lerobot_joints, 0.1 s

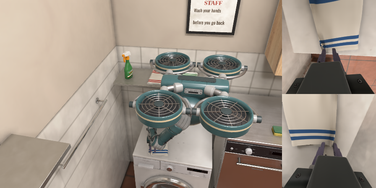R joints 0 -5 5 84 -4 -78 -103, 278 -190 886, 8 1 -100, 99 15 8, 28. L joints 31 4 -81 71 32 -75 -11, 228 -3 893, 0 -1 -100, -99 -15 0, 22. Torso joints 785. Camera -40 1141 2225, 23 -79 -56, -97 -25 -5
{"right_j1.pos": -0.4, "right_j2.pos": -5.3, "right_j3.pos": 5.1, "right_j4.pos": 83.7, "right_j5.pos": -4.1, "right_j6.pos": -78.3, "right_j7.pos": -103.3, "right_grip.pos": 35, "left_j1.pos": 30.5, "left_j2.pos": 3.8, "left_j3.pos": -81.1, "left_j4.pos": 70.9, "left_j5.pos": 32.0, "left_j6.pos": -74.6, "left_j7.pos": -11.1, "left_grip.pos": 27, "t1.pos": 785.1}

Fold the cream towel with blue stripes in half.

{"right_j1.pos": 0.7, "right_j2.pos": -5.5, "right_j3.pos": 5.2, "right_j4.pos": 82.6, "right_j5.pos": -3.4, "right_j6.pos": -74.6, "right_j7.pos": -103.5, "right_grip.pos": 35, "left_j1.pos": 30.5, "left_j2.pos": 3.5, "left_j3.pos": -81.7, "left_j4.pos": 69.6, "left_j5.pos": 29.9, "left_j6.pos": -72.8, "left_j7.pos": -10.6, "left_grip.pos": 35, "t1.pos": 785.2}
